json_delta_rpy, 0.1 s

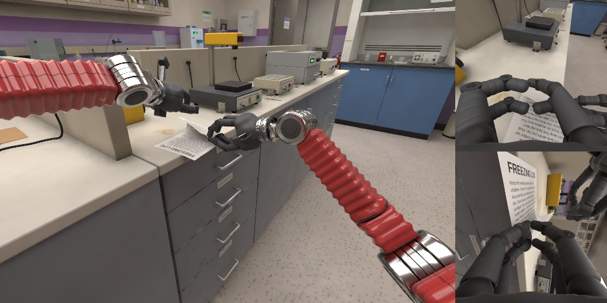R 756 -70 965, 66 69 -31, 21 22 95, 0, tips 18 -6 149, 18 6 146, -18 8 148, -18 -6 148. L 821 14 1038, 83 -39 -41, -42 -91 0, 0, tips 1 0 147, 18 -11 108, -18 -11 108, -18 11 108. Camera 178 -14 1204, 88 -14 -45, -15 -99 0

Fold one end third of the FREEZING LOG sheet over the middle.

{"right": {"position": {"x": -1.0, "y": 0.8, "z": 0.4}}, "left": {"position": {"x": 5.9, "y": -4.7, "z": -5.7}}}
